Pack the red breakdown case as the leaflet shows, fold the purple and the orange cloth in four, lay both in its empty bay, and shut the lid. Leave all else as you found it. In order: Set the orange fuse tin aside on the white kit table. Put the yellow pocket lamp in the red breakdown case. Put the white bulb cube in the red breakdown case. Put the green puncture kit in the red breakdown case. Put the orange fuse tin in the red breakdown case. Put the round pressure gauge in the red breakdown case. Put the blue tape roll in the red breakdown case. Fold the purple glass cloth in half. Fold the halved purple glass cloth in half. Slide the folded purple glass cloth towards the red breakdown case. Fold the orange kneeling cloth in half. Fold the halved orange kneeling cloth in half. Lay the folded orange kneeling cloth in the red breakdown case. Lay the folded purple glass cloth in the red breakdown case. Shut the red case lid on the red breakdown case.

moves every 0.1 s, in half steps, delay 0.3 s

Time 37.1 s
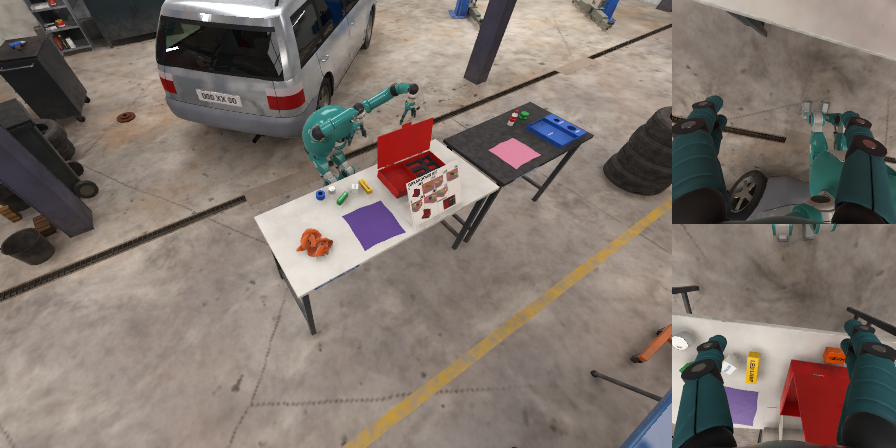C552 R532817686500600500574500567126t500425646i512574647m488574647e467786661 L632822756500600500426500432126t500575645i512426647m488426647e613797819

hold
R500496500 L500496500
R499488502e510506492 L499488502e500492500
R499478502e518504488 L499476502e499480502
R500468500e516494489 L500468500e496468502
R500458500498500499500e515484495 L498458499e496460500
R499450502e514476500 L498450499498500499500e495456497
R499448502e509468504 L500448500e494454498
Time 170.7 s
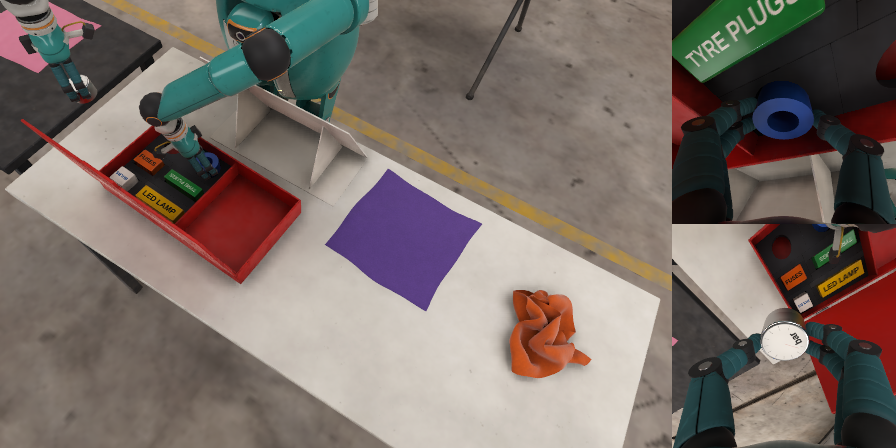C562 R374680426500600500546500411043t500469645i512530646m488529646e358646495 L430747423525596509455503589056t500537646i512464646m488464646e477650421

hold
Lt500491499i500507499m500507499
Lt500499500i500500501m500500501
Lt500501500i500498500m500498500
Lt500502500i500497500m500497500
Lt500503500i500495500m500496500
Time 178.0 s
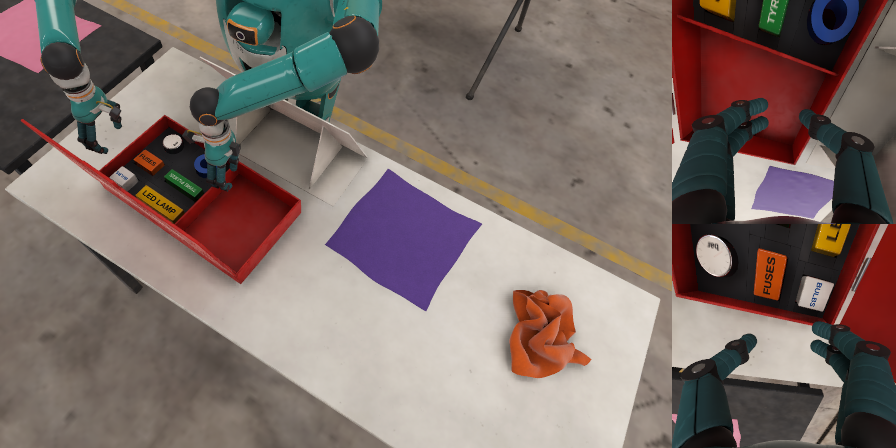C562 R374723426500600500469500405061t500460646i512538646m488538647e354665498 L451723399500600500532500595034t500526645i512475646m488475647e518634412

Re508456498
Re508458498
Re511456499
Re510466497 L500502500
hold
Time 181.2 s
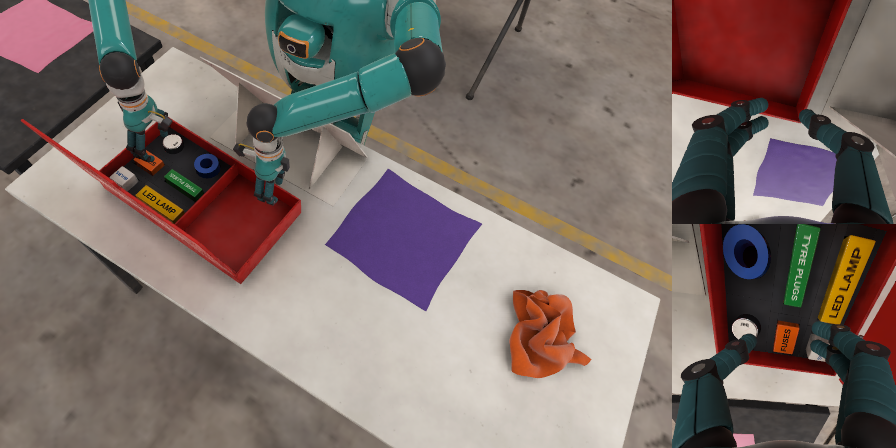C562 R405723420500600500464500407061t500460646i512538646m488538647e391648492 L481723390501600500536500593034t500526645i512475646m488475647e548634399

B491536493
B491536493
B490537493
B490538493
B490539493
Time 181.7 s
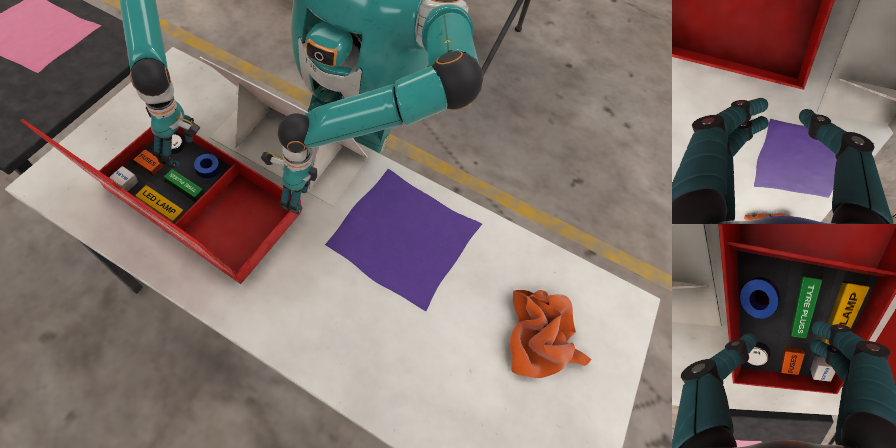C562 R421723417500600500462500408061t500460646i512538646m488538647e409648489 L496723385501600500539500592034t500526645i512475646m488475647e563634392

B490539492
B490540492
B490541492
B490541492
B490540492
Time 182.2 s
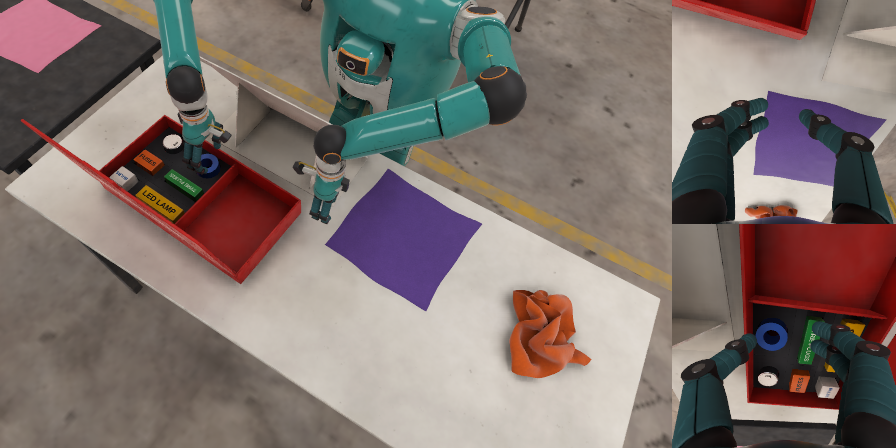C562 R439723413500600500459500409061t500460646i512538646m488538647e429648485 L513723379500600500541500591034t500526645i512475646m488475647e580634384

B490541492
B490541492
B490541493
B489541493
B489541492
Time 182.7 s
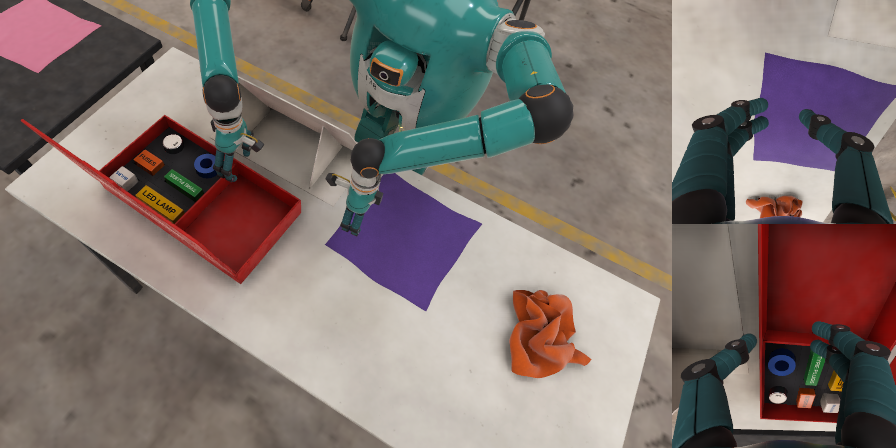C562 R457723408500600500457500410061t500460646i512538646m488538647e450648480 L530723371501600500544500590034t500526645i512475646m488475647e598634375

B490541492
B490540492
B490540492
B490539492
B490539493
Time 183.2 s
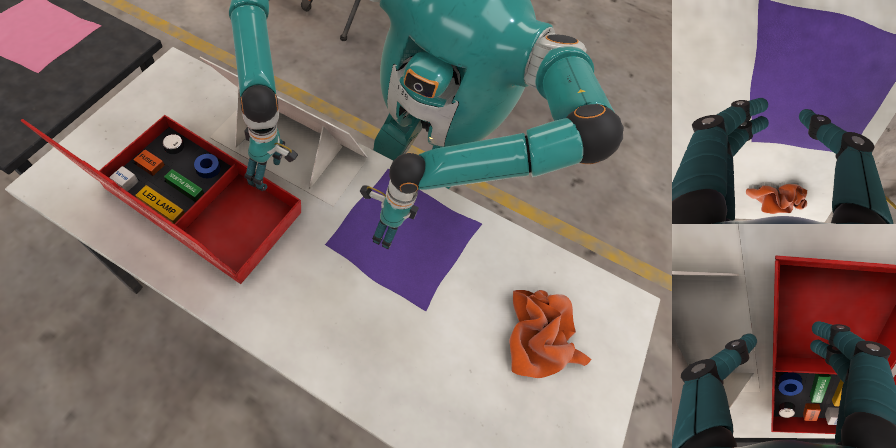C562 R476723402500600500454500411061t500460646i512538646m488538647e470648475 L548723364500600500547500588034t500526645i512475646m488475647e616634365

B490538493
B491538493
B491537493
B491536493
B491534493
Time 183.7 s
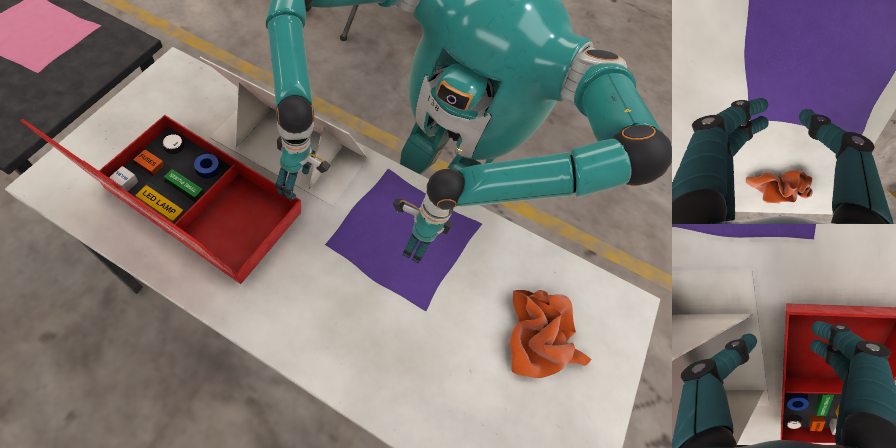C562 R494723396500600500451500413061t500460646i512538646m488538647e490648469 L565723356500600500549500587034t500526645i512475646m488475647e632634355

B492533494
B492533494
B492532494
B492531494
B492529494
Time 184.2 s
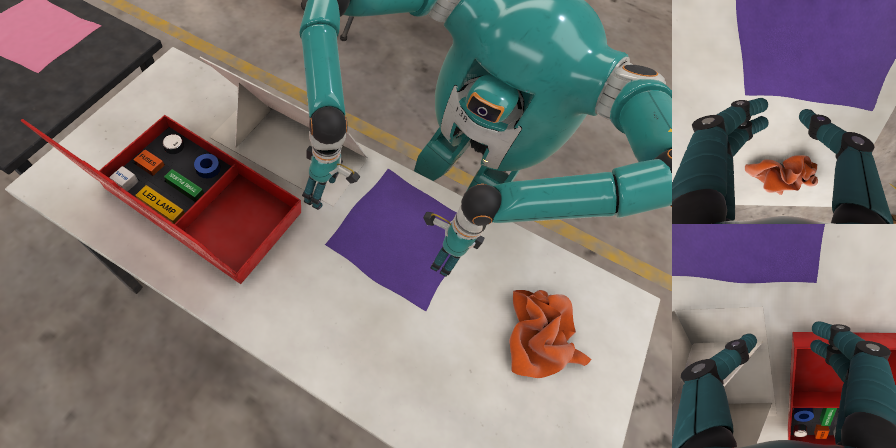C562 R510723390500600500449500414061t500460646i512538646m488538647e508648463 L580723348500600500551500586034t500526645i512475646m488475647e647634346

B493528494
B494526495
B494525496
B494524496
B494522496
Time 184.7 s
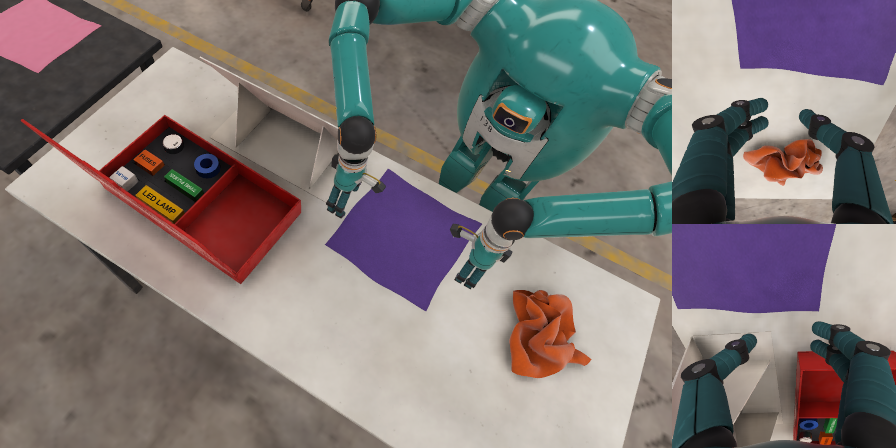C562 R523723385500600500447500415061t500460646i512538646m488538647e523648458 L592723341500600500553500585034t500526645i512475646m488475647e659634338

B495520496
B495519496
B496517496
B496515497
B496514498
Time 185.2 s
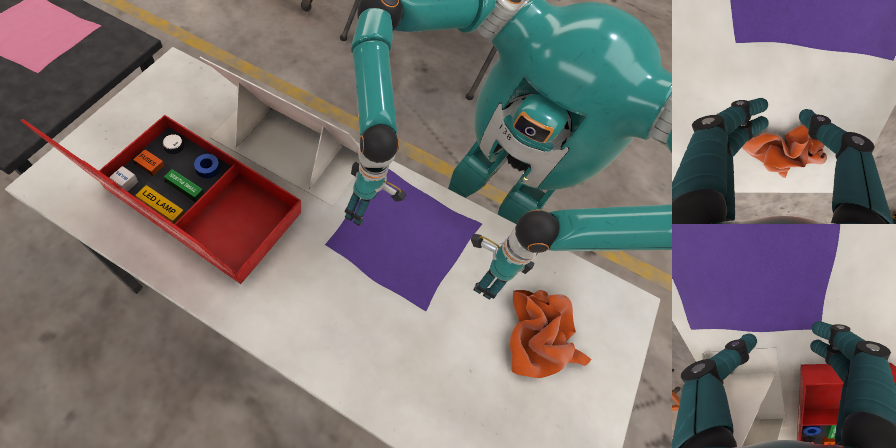C562 R533723381500600500446500416061t500460646i512538646m488538647e534648454 L602723336500600500555500584034t500526645i512475646m488475647e669634331

B497512498
B497510498
B498508498
B498506499
B499505499
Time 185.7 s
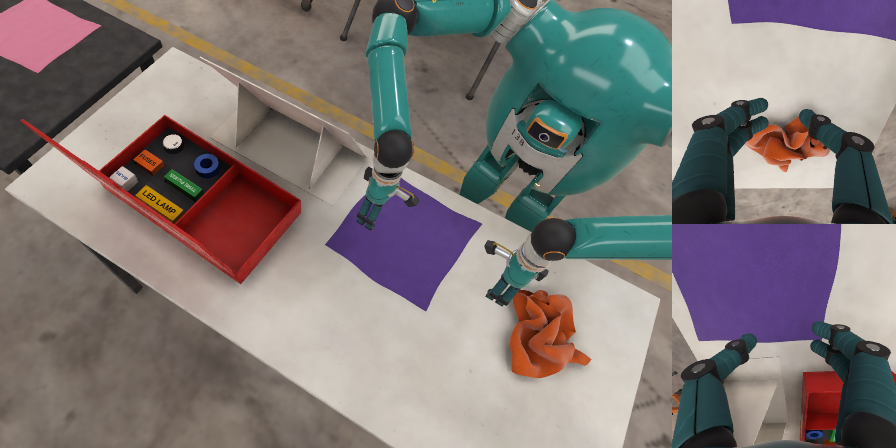C562 R540723378500600500445500416061t500460646i512538646m488538647e542648451 L608723332500600500556500583034t500526645i512475646m488475647e675634327

hold
B500501500
hold
hold
hold
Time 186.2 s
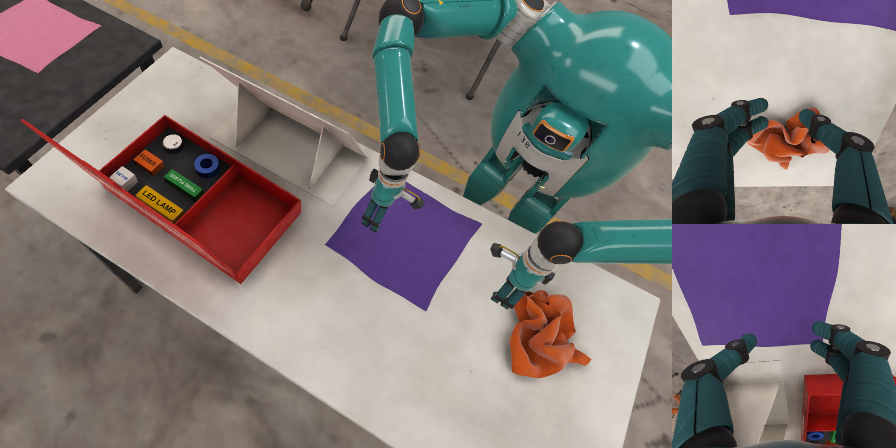C562 R542723377500600500445500417061t500460646i512538646m488538647e544648450 L610723331500600500556500583034t500526645i512475646m488475647e677634325

hold
R496502525t500508500i500492501m500492500 L488502519
R491504553498500501500t500512500i500488501m500488500 L475502542
R484508581t500512500i500488500m500488500 L461500564498500501500
R484508592498502501500t500503499i500498499m500497499 L451502579
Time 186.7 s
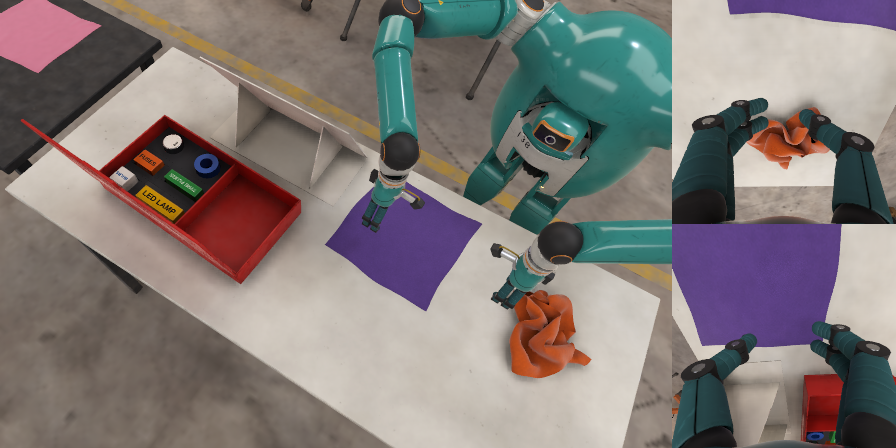C562 R542723377500600500445500417060t500460646i512538646m488538647e544648450 L610723331500600500556500583034t500526645i512475646m488475647e677634325

R486508577t500508498i500494498m500493498 L447504585e434496538
R490504552t500503500i500498500m500498500 L448504587e432494543
R495502528500500500500t500509498i500493499m500493499 L447502585499500503500
R498502513t500512497i500490498m500491498 L452504578
Rt500498501i500500501m500501501 L461500561
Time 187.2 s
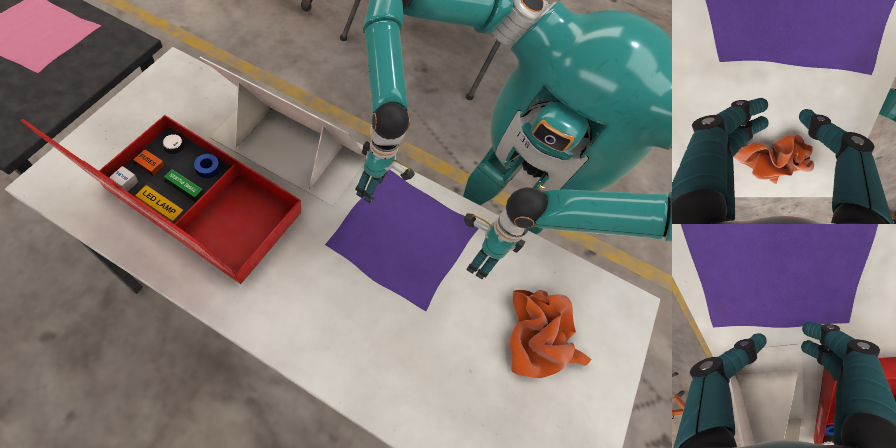C562 R538724397499600498444498417036t500473645i512527646m488526646e540646469 L597723350500600499556501583034t500526645i512475646m488475647e664634331

L475502542
L487502521
L495500507
Ri500501500
hold
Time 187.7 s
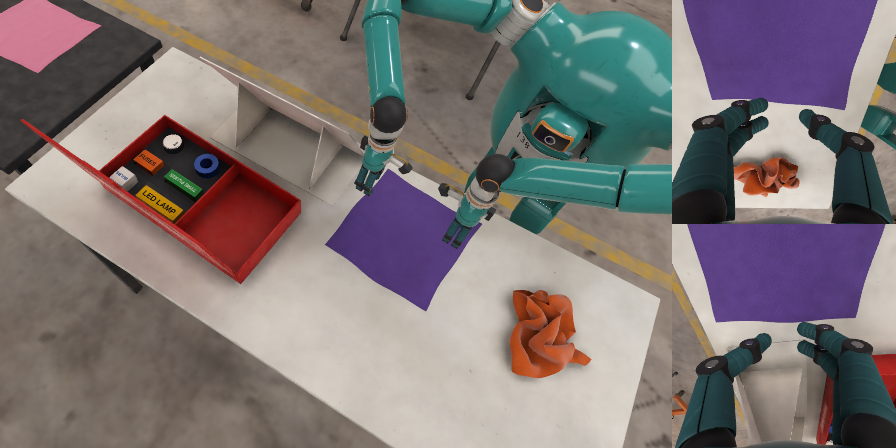C562 R538725400499600498444498417031t500476645i512524646m488524647e539646473 L587724366499600499556502583034t500526645i512475646m488475647e650635341

hold
R502524496e501504493 L501526495498502501500
R505550493500502500500e498516485 L501552490
R505568493e495528480 L503568489500502500500
R507574492500502500500e495534480 L504572486
R506570490498504501500e497534479 L504570486500502500500
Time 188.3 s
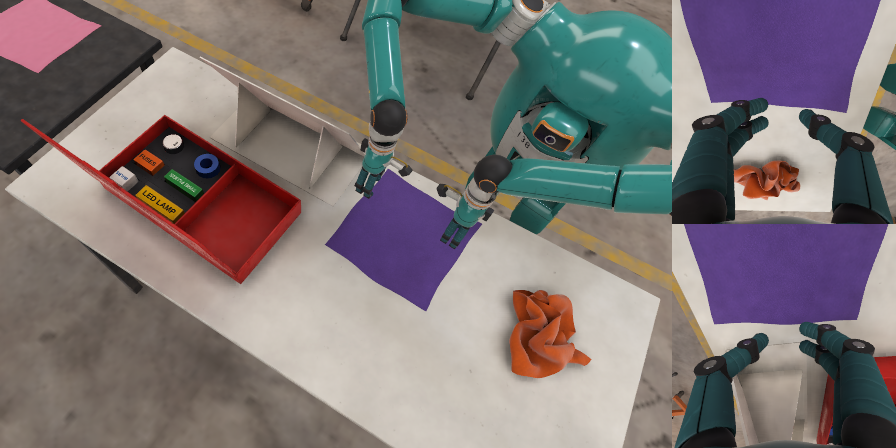C562 R538728399498600498444498417034t500474646i512525647m488525647e540646472 L587728366499600498557503582034t500526645i512475646m488475647e649635342

R505566493 L502566487500504500500
R505558497 L503558494
R501546497 L501546497
R499536498 L499536498
R500532500 L500534500
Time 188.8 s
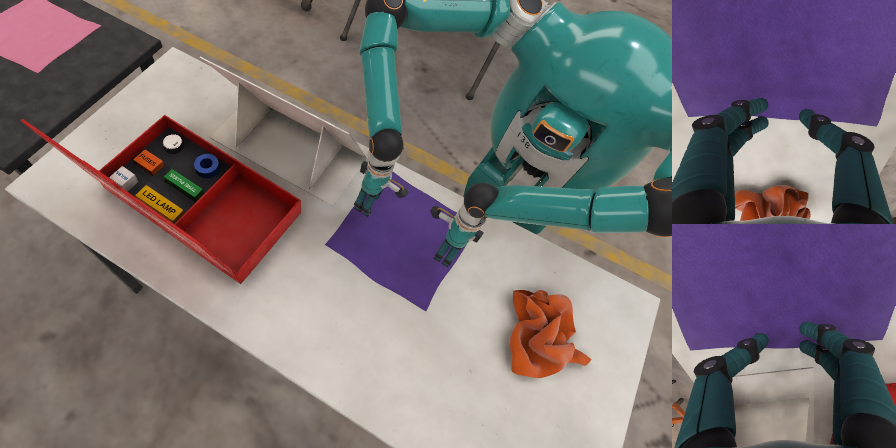C562 R540747397498600498442498419034t500474646i512525647m488525647e539655466 L588746363499600498558502581034t500526645i512475646m488475647e646647340

R500520500 L500520500
hold
hold
L500510500500500500500t500501501
hold
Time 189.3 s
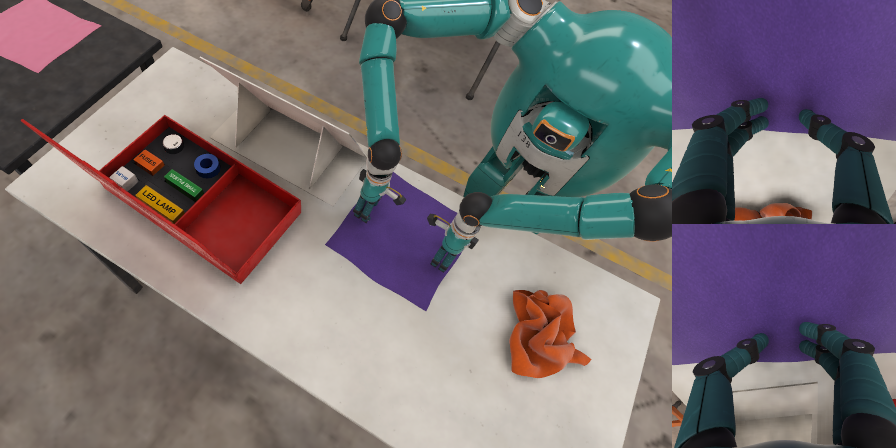C562 R540753397498600498442497419034t500474645i512525647m488525647e539660464 L587753363499600498559502581033t500525645i512475646m488475646e644653341

Lt500502501
Rt500503501i500496500m500496500 Lt500498501i500504500m500504500
R501512502t500504500i500495500m500495500 Lt500496500
R501510502 Li500505500
Rt500504500i500495500m500495500 Lt500496500i500505500m500504500
R499510498t500504500i500496500m500495500 Lt500497501m500504501
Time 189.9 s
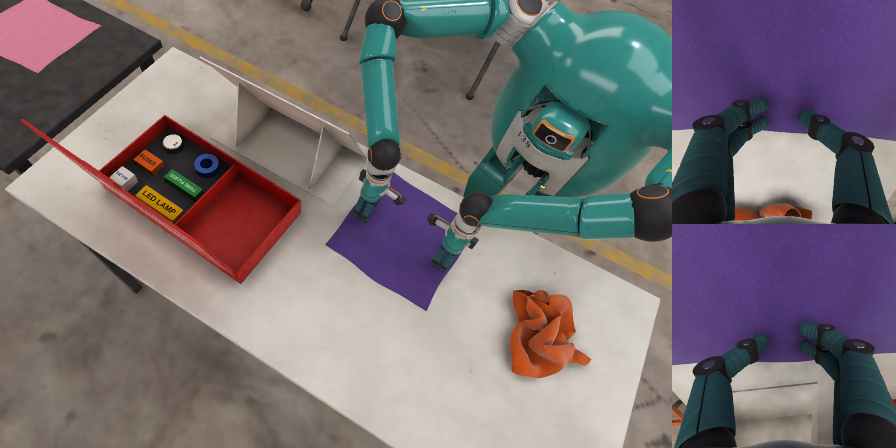C562 R540753397498600498442498419032t500474645i512524646m488524647e539660464 L587753363499600498559502581031t500524645i512476646m488476646e644653340

Ri500496500 Lt500497501i500504501
Rt500504500i500496500m500495500 Lt500497501i500504501m500504501
Rt500504500i500496500m500496500 Lt500496500i500505500m500504500
Rt500504500i500496500m500496500 Lt500496500i500506499m500505500
Rt500499500i500496500m500496500 Lt500496500i500506499m500505500
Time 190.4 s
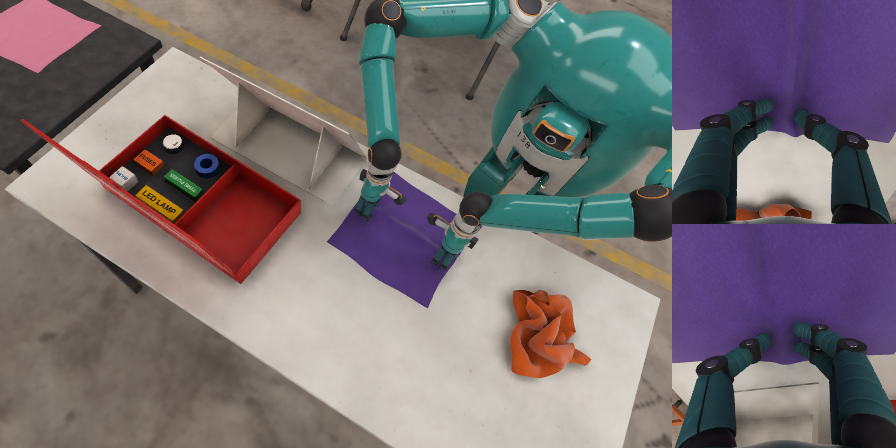C562 R540753397499600498442498419023t500477645i512517646m488517646e539660464 L587753363499600498559502581021t500519645i512481647m488481646e644653340

Rt500499500i500496500m500496500 Lt500501500m500505500
Ri500496500m500496500 Li500505500m500505500
Ri500496500m500496500 Li500504500m500505500
Rt500499500i500496500m500496500 Li500504500
Ri500496500m500496500 Li500505500m500504500
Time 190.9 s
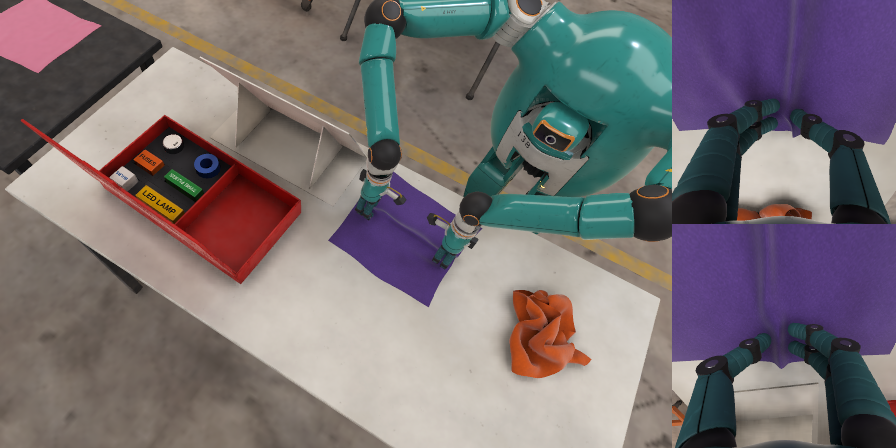C562 R540753397499600498442498419018t500477645i512512646m488511646e539660464 L587753363498600498559502581012t500516645i512488646m488486646e644653340

Ri500496501m500496501 Lt500502501i500505500m500504500
Rt500499501i500496501m500496501 Li500505500m500504500
Rt500499501i500496501m500496501 Li500505500m500504500
Ri500496500m500496500 Li500505500m500505500
Rt500504499i500497499m500497499 L504510500i500505500
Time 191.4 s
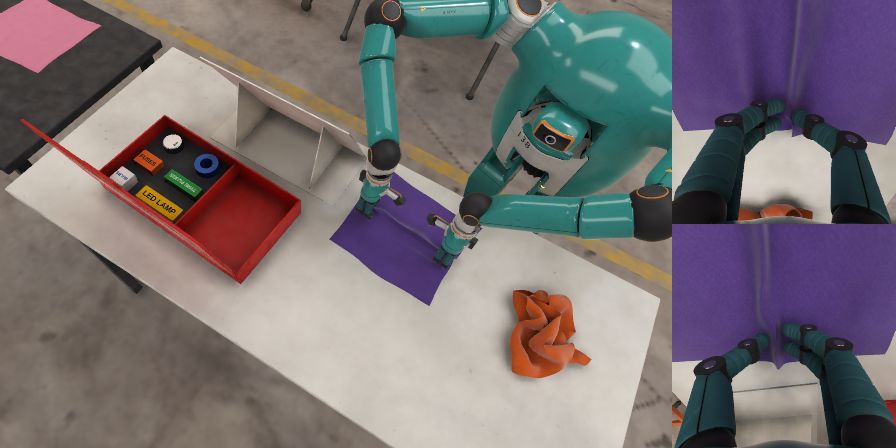C562 R540753396498600498442497419013t500475645i512506646m488506646e539660464 L587753363498600498559503581009t500518645i512493647m488490646e644652340

Rt500516495i500489495m500489495 Lm500505500
Rt500526489i500483490m500483490 Lm500505500
R498502501t500527488i500482489m500482489 L504504500m500505500
R502478503t500524489i500483490m500483490 L508482502t500499500i500502499m500501499
R507448508 L513454506t500487496i500510495m500509495e513458499
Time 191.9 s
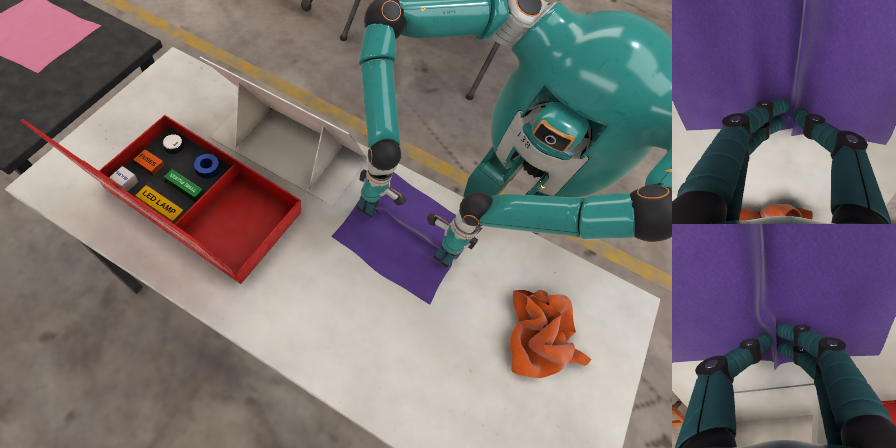C562 R540753397499600498442498419000t500481643i512498644m488498644e539660464 L587753363498600498559503581006t500519645i512498647m488494647e644652340

R514422513 L516424512t500476490i500518490m500516491
R521412520e505446529 L522412518t500473485i500521487m500520488
R528416528m500482489e506448535 L530416524t500502502i500496502m500498503
R534422531e507454540 L536420530t500502503
R540426537e509458543 L541426536i500491502m500492503
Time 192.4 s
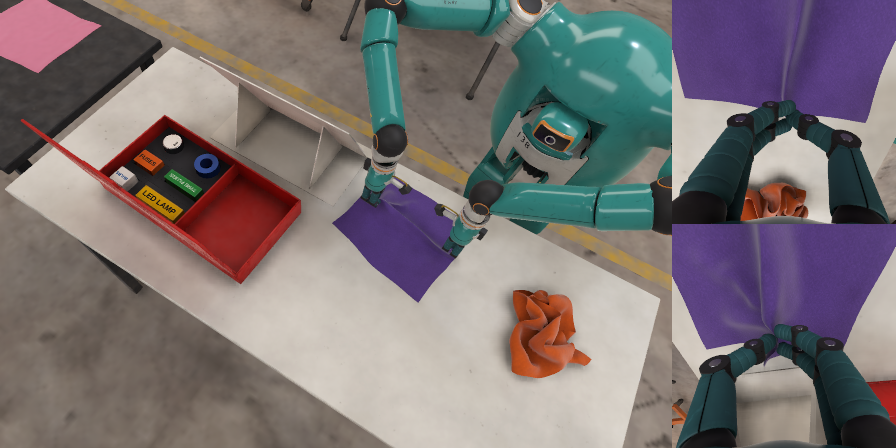C562 R542741399498600498442497419000t500483643i512497644m488498644e539654468 L590741365498600498559503581000t500510643i512505644m488503643e647644340

R547432542 L547432542t500499501i500493501
R548430544 L548430544t500497501i500495501
R548436544 L548436544t500496501m500498501
R539448536 L540448535t500496500e525458511
R528464525 L528462525t500494497i500505498m500505498
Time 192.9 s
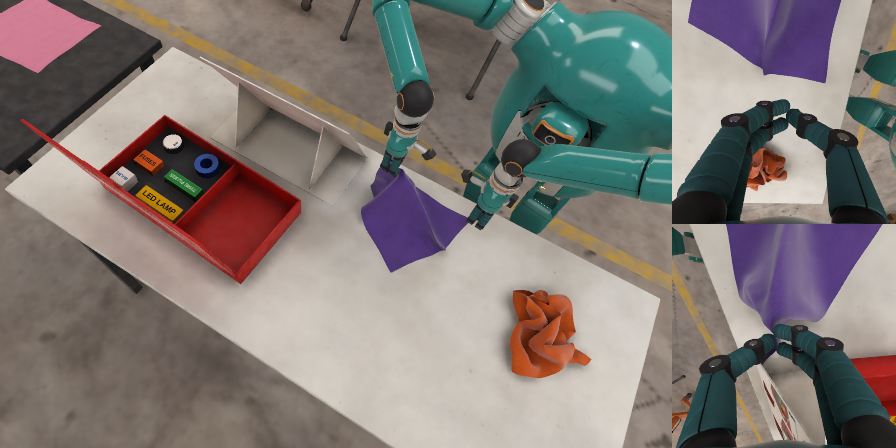C562 R552720409498600497442497419000t500483643i512497644m488498644e541642480 L600720374498600498558503581000t500511645i512497646m488497646e656628340

R514482513 L514480513t500484491i500512494m500512494
R504494502 Lt500476485i500520489m500520489
Lt500482489i500514492m500514492
Lt500490495i500508496m500508496
Lt500497499i500502499m500502499
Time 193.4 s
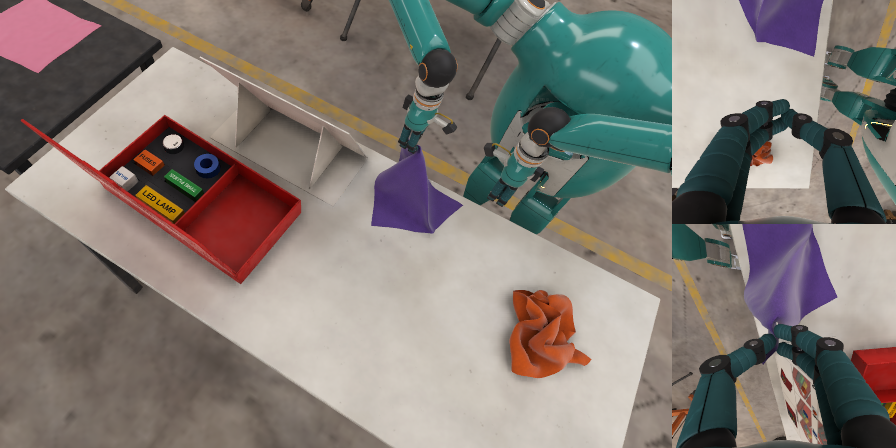C562 R560709416498600498442497419000t500483643i512497644m488498644e543636489 L608709382498600498558502581000t500505644i512499646m488499645e662618342

Lt500502501i500498501m500498501
Lt500502500
L500502500
hold
hold
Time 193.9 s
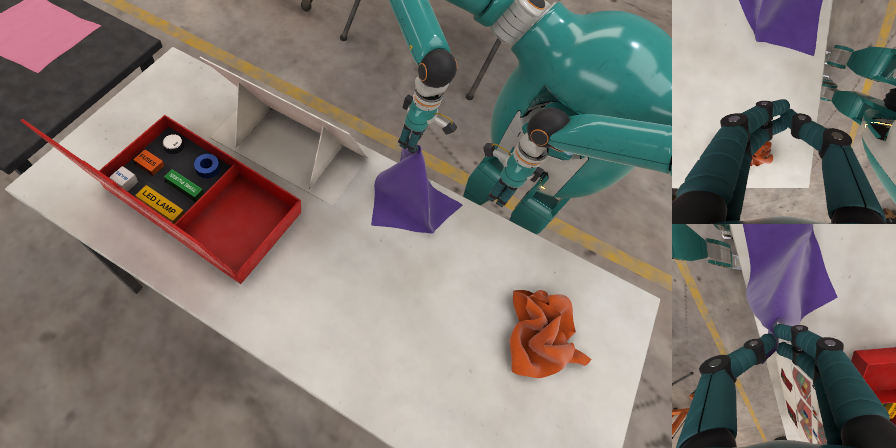C562 R560709416498600498442497419000t500483643i512497644m488498644e543636489 L608709381498600499558502581000t500505644i512498646m488498646e662618342

hold
R489522485498500501500 L489522485497500502500
R475544468495500503500 L476542470495500503500
R465556455493500504500e490520462 L465556455493500504500
R461556448492500507500 L459558448492500507500
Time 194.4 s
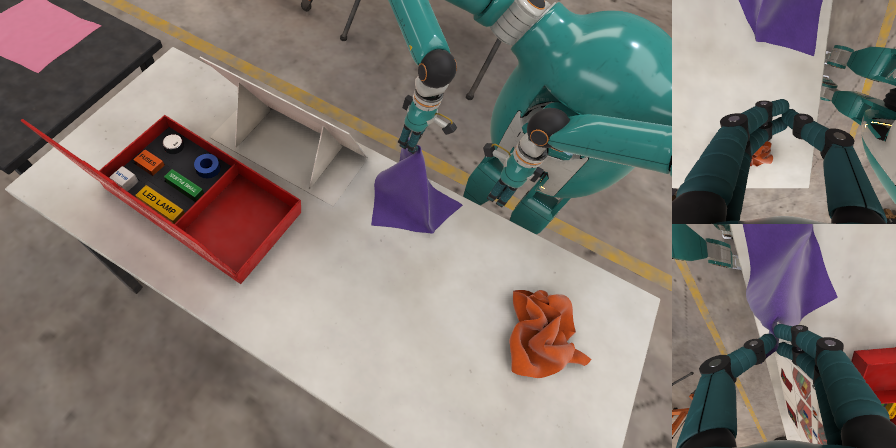C562 R560709416498600498442497419000t500483643i512497644m488498644e543636489 L608709381498600498558502581000t500506644i512497646m488497646e662618342

R459556445491500508500 L459558445491500508500t500499500
R458556443489500509500 L458554443491500508500e478532498
R456554442489500509500 L456554442491500508500i500501500m500501500
R456554442491500508500t500523489 L456554442490500510500t500499500
R456556442490500506500 L458558443491500508500
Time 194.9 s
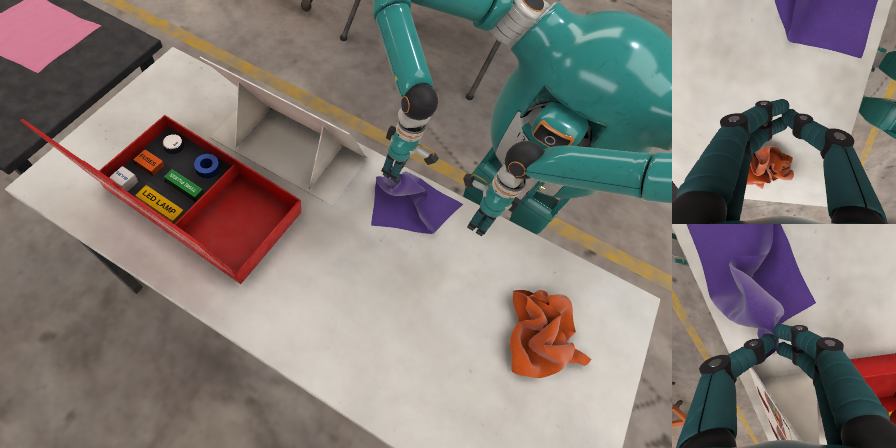C562 R550724402493599491442489419000t500483643i512497644m488498644e540642479 L598724368494599491558511581000t500506644i512497646m488497646e656626340

R457552441490500506500i500483490 L456552442491500508500i500501499
R455550441492500507500e502534451 L455550441
R454550439e504536442 L455550441498500504500
R454546439m500482490e508540442 L455548441
R457542441498500501500e512544445 L456544442
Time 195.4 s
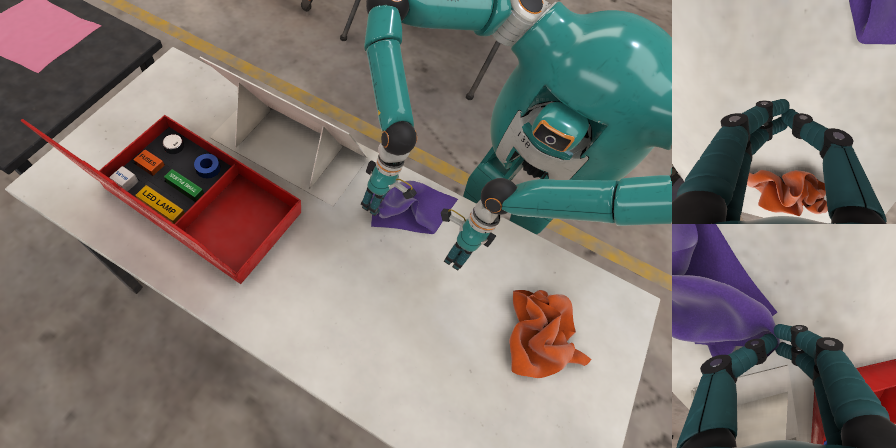C562 R538739386488598483443479421000t500484643i512497644m488497644e539652467 L586739352488598482557521579000t500506644i512498646m488498646e651637340

R462530450e514534453 L462530450
R472528463m500482489 L472528463
R477522467t500524488 L476522470
R480516472i500483490 L480516472
R487510485 L487510482
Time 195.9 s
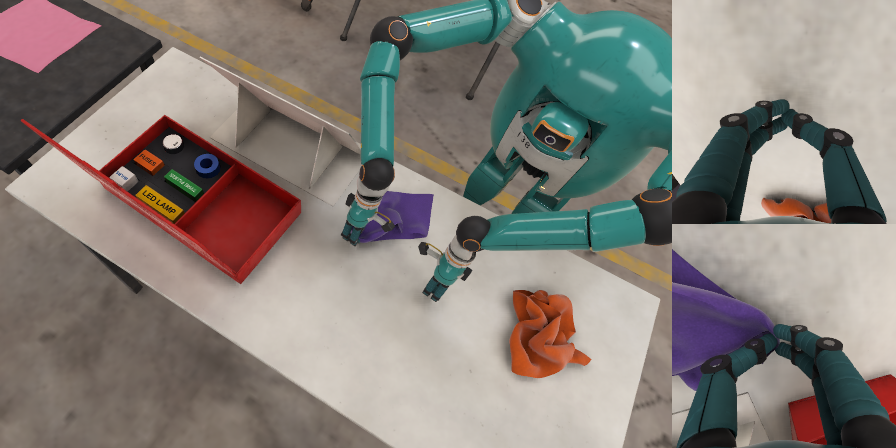C562 R527750371487597482443478421000t500484643i512497644m488497645e542663452 L576750336487598482557522579000t500506644i512498646m488498646e646652339

hold
R500504500
hold
hold
hold
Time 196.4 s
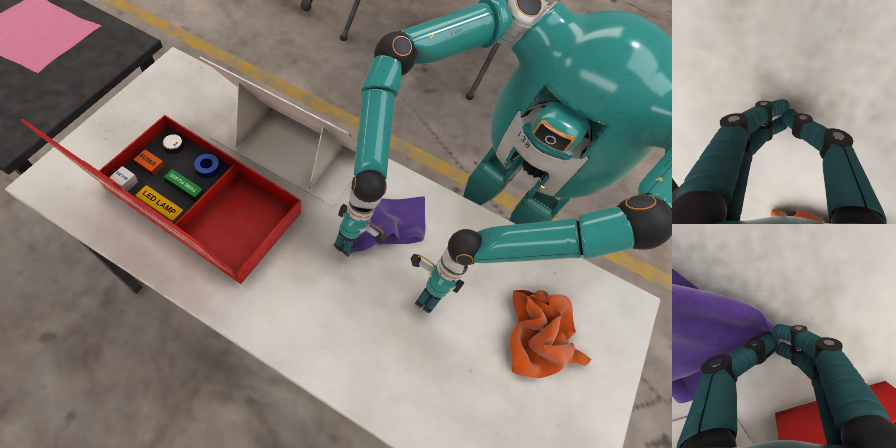C562 R524752366487597482443477421000t500484643i512497644m488497644e545667446 L572753332487597482557523579000t500506644i512498646m488498646e644659340

L501488497500482500500t500501500i500499500m500499500
L504474495502464499500t500509501i500490501m500490501
L505462497503452498500t500517502i500483501m500481501
L509458495505442497500t500519501i500479501m500481500
L508452493505438497500m500484500e492472514
L508454493503436498500
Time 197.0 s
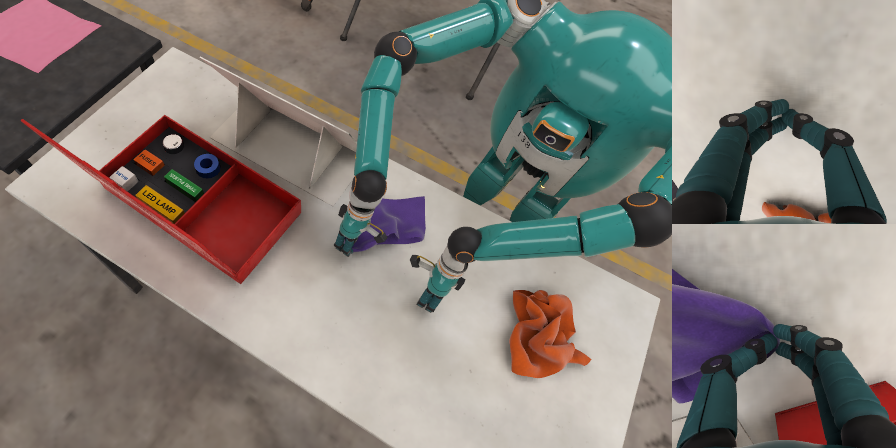C562 R524752366487597482443477421000t500484643i512497644m488497644e545667446 L573750331489597481546522586000t500507644i512496646m488496646e644657340

L507456496503438498500
L509458500506438499500
L508462509504438500500
L506470519504436500500
L503478530504436500500
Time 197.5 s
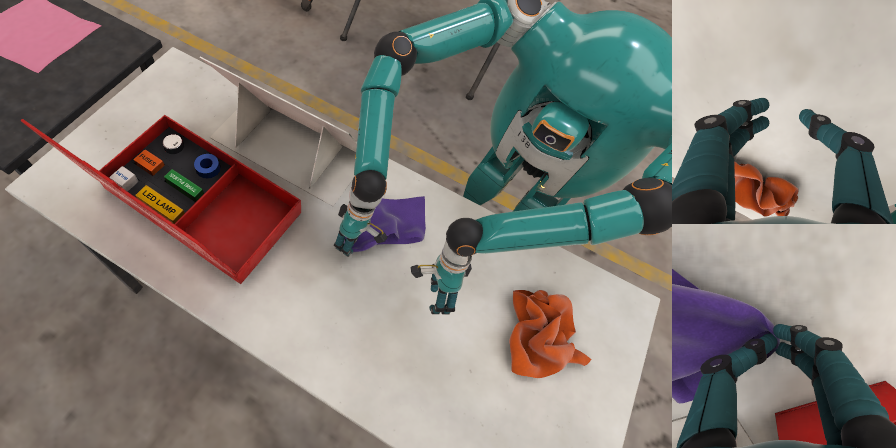C562 R524752366487597482443477421000t500484643i512497644m488497644e545667446 L575738330501598482493518598034t500526645i512476647m488475647e642650343

L506482538504438502500
L506484543504438502500
L506484543504438502500e496474514
L504486544504438502500
L504484544502438503500
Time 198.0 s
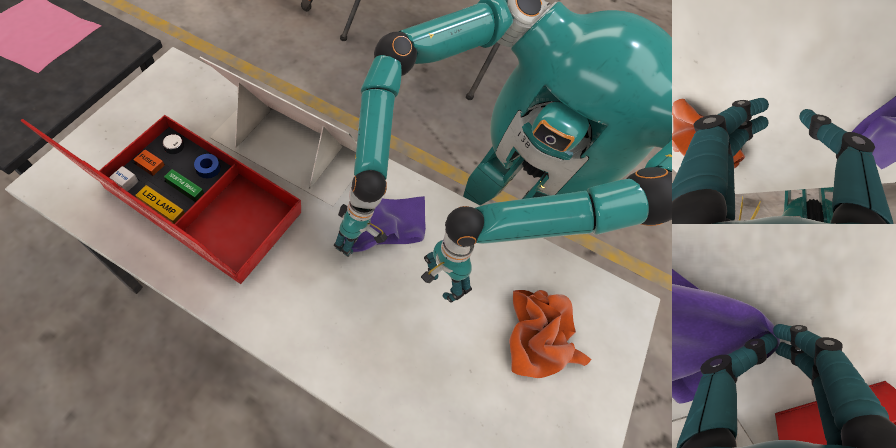C562 R524752366487597482443477421000t500484643i512497644m488497644e545667446 L577730337508599489439513578034t500526645i512475647m488475647e642646345

L507486544502436503500
L507486544502436503500
L507486544502436503500
L506486543501436502500
L506484543499436503500
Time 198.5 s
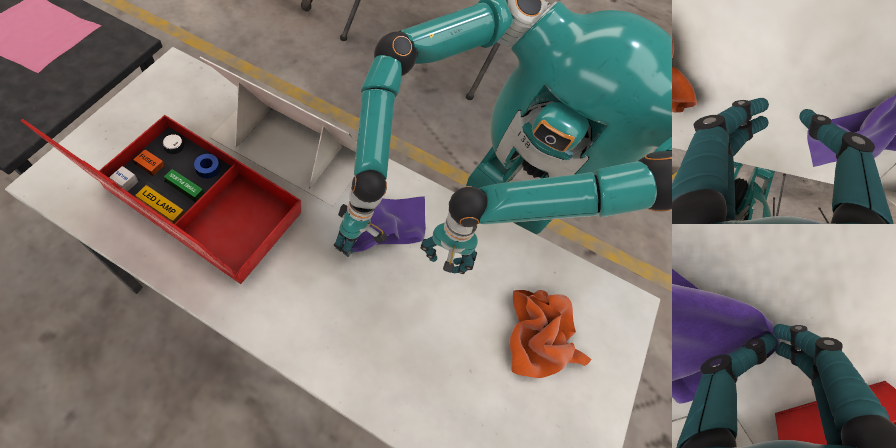C562 R524752366487597482443477421000t500484643i512497644m488497644e545667446 L578726349508600497405509531034t500526645i512475647m488475647e642639348

L505484545499436503500e501460527
L505486545500436504500
L505486545498438504500
L507486544498438504500
L506486543498438504500
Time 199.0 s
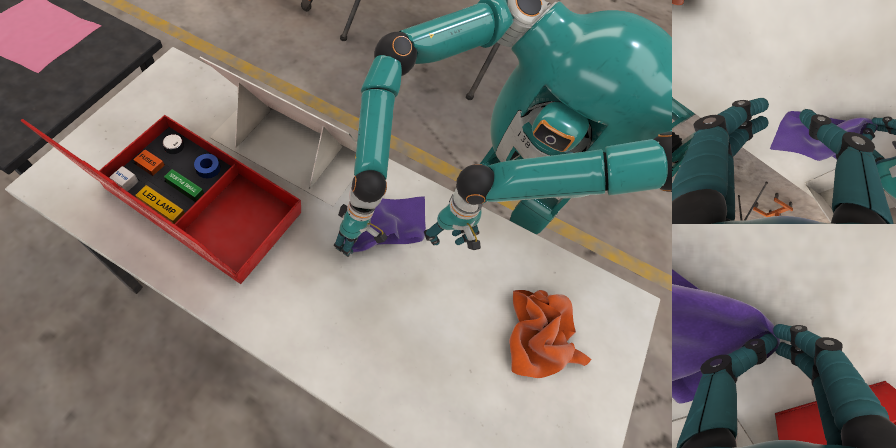C562 R524752366487597482443477421000t500484643i512497644m488497644e545667446 L580722361505600501404505472034t500526645i512475647m488475647e643629353

L505488534498450501500
L503492526498464501500
L501496513500480500500
L500498504500492500500
hold
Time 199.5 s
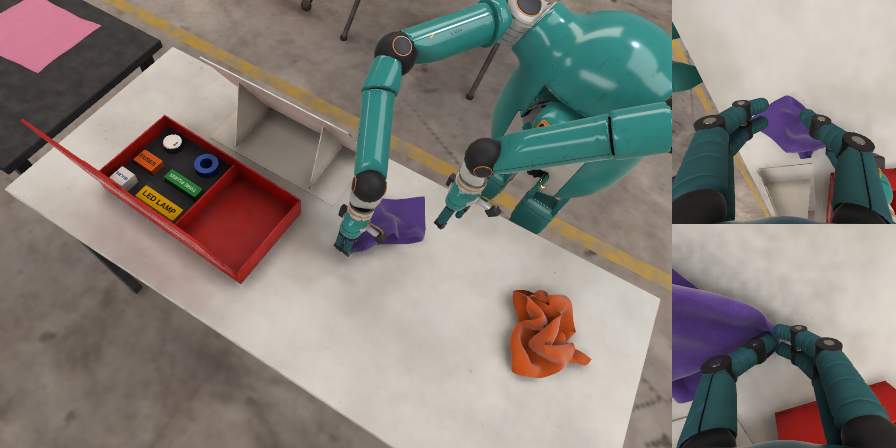C562 R524752366486597482443477421000t500484643i512497644m488497644e545667446 L581718372500600500433500426034t500526645i512475647m488475647e643620362

L500500500
hold
hold
L494512522500516500500t500498499i500502499m500502499
L489526545502534499500t500490497i500508498m500508498
L484540564502550499500t500498499i500503499m500502499
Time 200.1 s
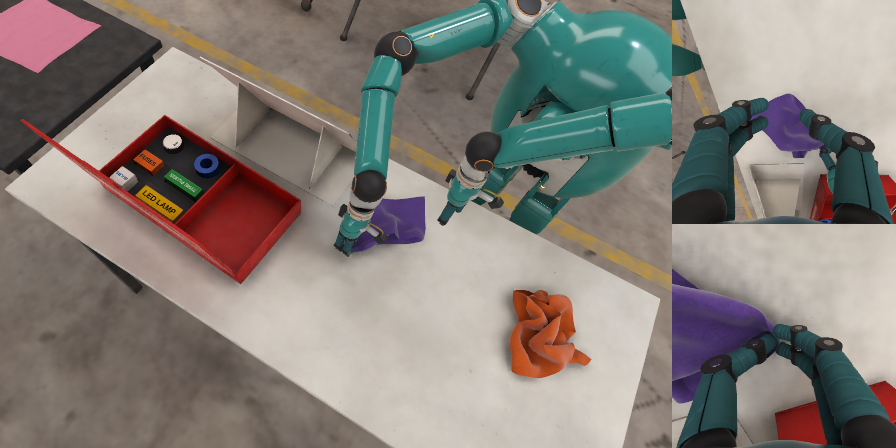C562 R524752366487597482443477421000t500484643i512497644m488497644e545667446 L581718374500600500440500420034t500526645i512475647m488475647e643618364

L480546574502560499500t500490497i500508498m500508498
L480548578502562499500t500502502i500499501m500500501
L481546575500560500500t500496500i500504500m500504500
L483536563500550500500t500504502i500497501m500497501
L489526545502536499500i500498501m500498501
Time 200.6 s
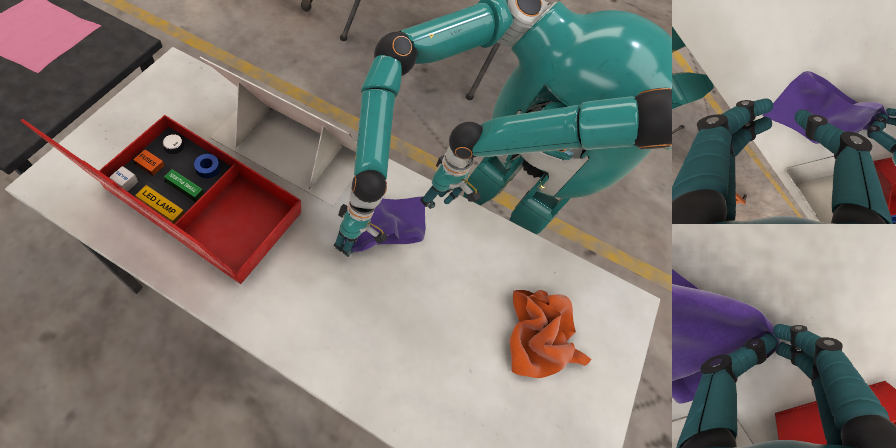C562 R524752366486597482443477421000t500484643i512497644m488497644e545667446 L577727389501600501413502450021t500519643i512481645m488480645e636625368

L493514525502520499500m500498501
L497508511
hold
hold
hold
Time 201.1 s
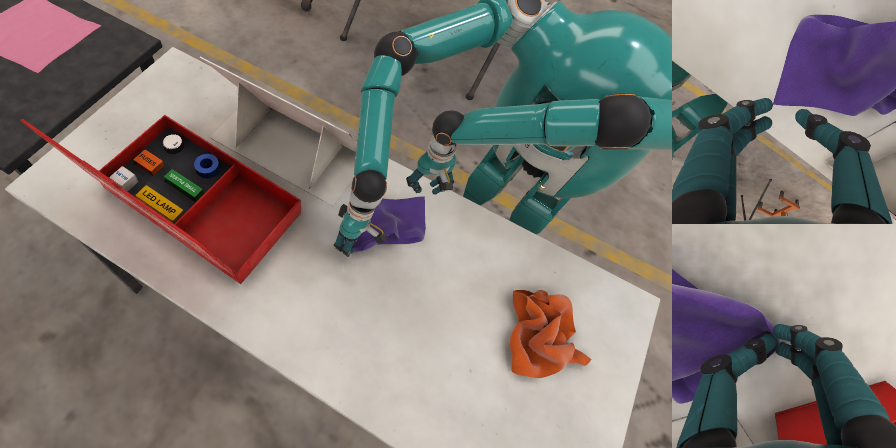C562 R524752366486597482443477421000t500484643i512497644m488497644e545667446 L574734402503600501402503483025t500522645i512479647m488479647e629635375

hold
L493522499
L486544499
L483558498e483544514
L483558498501498502500
L488552500
L494540501
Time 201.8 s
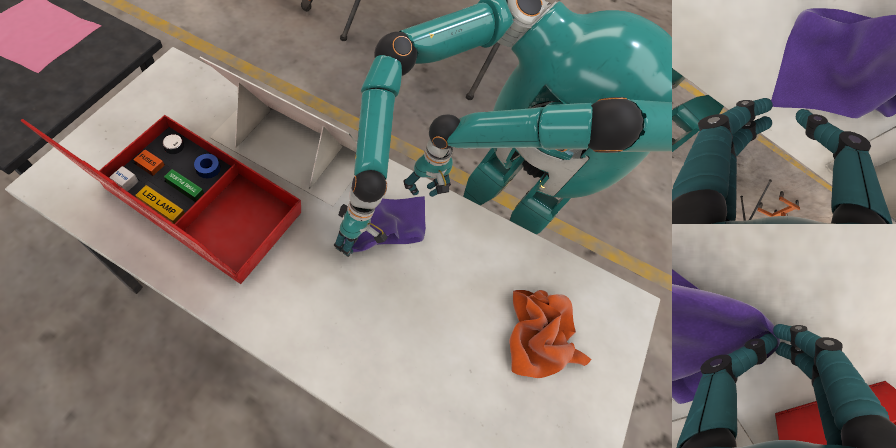C562 R524752366486597482443477421000t500484643i512497644m488497644e545667446 L572739402503600501402503482026t500522645i512479647m488479647e627640375

L497536499
L500532500
L500520500
hold
Lt500501501
